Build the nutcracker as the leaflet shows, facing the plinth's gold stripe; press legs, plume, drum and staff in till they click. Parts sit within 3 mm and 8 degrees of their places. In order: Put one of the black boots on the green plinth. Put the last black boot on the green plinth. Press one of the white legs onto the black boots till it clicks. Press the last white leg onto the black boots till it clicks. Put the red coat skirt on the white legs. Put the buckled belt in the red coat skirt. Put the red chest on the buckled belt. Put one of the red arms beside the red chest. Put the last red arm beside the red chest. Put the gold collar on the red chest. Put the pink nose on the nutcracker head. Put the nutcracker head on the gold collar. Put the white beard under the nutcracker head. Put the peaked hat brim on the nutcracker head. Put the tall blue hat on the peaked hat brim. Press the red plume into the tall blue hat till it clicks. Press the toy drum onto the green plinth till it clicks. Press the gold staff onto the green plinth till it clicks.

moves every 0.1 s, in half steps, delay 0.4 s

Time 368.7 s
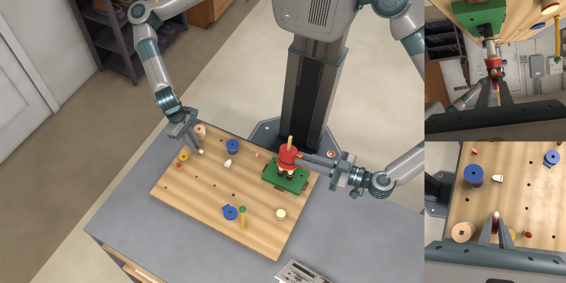C555 R459808455529594482450499414017e417717544 L546771417412509547452498412017e674746434

R570468478453418499500
R569468476448418502500
R571468476444418504500
R573468473442420504500
R573468473440422507500
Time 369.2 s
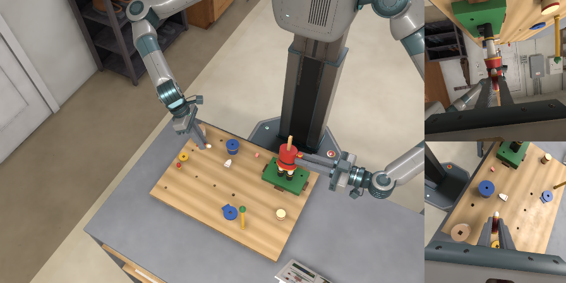C555 R468798451537590479486483403017e416715543 L546772417412509547452498412017e674746434

R573468473436424507500
R571468474435428509500
R571468474431430510500
R571468474429432512500
R571468476427434513500e518532483
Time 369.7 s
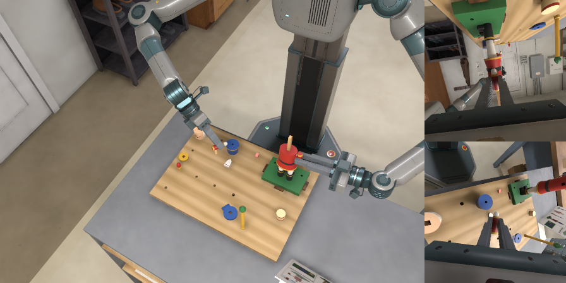C555 R484792445552580471545445430017e418719542 L546771417412509547452498412017e674746434

R571468476425438515500
R572470478424440517500
R570470478422442517500
R569468476420446518500
R567470476420450518500
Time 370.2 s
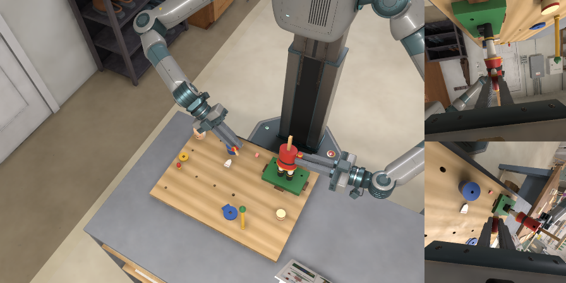C555 R500785438564567463572431500017e422726539 L546772417412509547452498412017e674746434

R566470478422454517500
R558474481428462517500
R545478487443472514500
R529484492461482510500
R516490498
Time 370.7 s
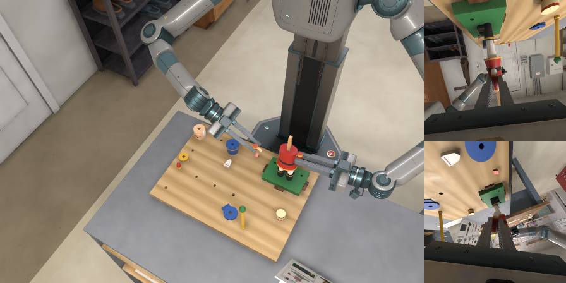C555 R516778431574552457564463567017e427735536 L546772417412509547452498412017e674746434

R506496501492496501500
hold
hold
hold
hold
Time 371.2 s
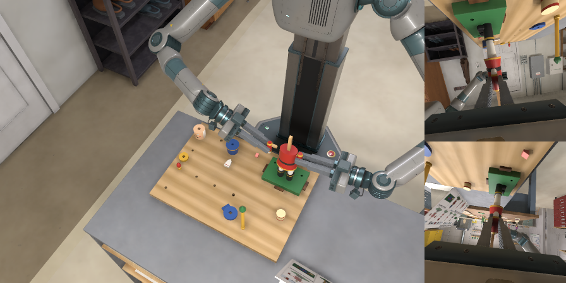C555 R526773427579541455549501587017e433743534 L546772417412509547452498412017e674746434

R502498500
R506498497
R511498494
R515498494500502498500
R517498493
R519498493
R519498493
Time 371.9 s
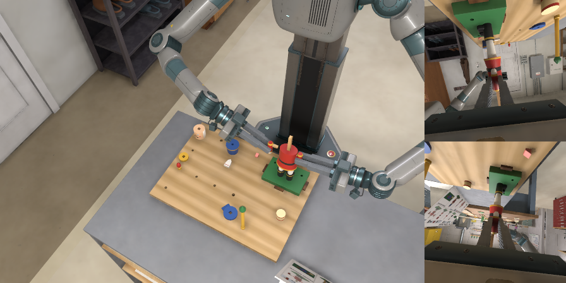C555 R527773427579541455549501587017e433743533 L546772417412509547452498412017e674746434

R517498493
R514498496
R508498497
R504498499
hold
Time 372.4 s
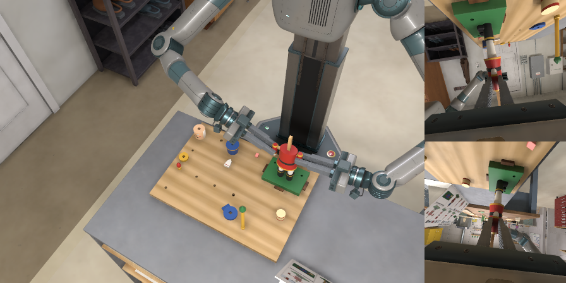C555 R531773425579540454549501587017e435744530 L546772417412509547452498412017e674746434

hold
R502498502498500502540 L497498505500500500516
R502498502500500502540
R500498502500500500528
hold
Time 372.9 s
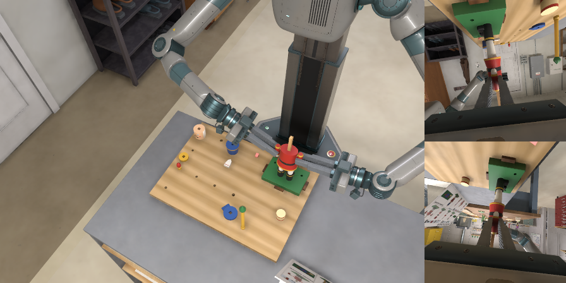C555 R532773424579540454550501587017e436745529 L547772417412509547452498412017e674746434

R497496505 L502498502
R493494507 L508498499
R484490512 L519496493
R473484520 L531494487
R455486525499498506500 L542494480492502499500
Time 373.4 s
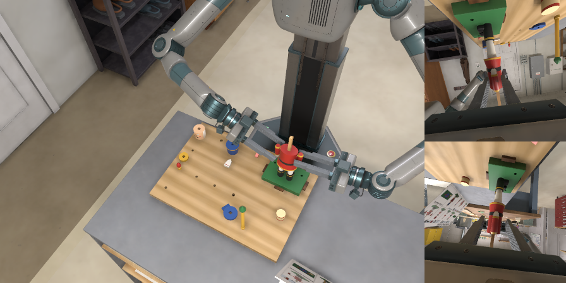C555 R533773424579540454549501587060e436744529 L546772417412509547452498412033e674746434

R438496529498494516500e465462525 L545496473480504499500
R416514532498490531500e459448522 L544496469460506502500
R396536535498486545500e458440518 L538496470442510502500
R382550535498480555500e461438512 L536498471430516502500
R373560533499474561500e467438499 L534498471421520501500
